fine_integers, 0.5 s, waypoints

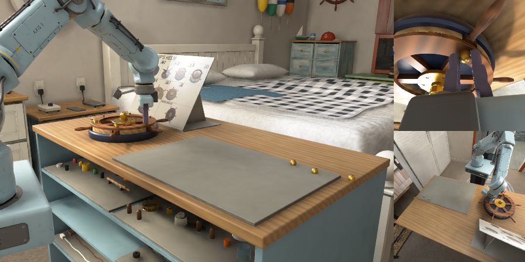R 566 330 65, 0 -1 -100, -33 -94 1, 15. Base. Camera 95 -767 332, 51 82 -25, 85 -53 1
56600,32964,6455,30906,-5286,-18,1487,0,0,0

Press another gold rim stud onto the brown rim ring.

56599,32963,6655,30934,-5149,-15,2988,9,3,-3
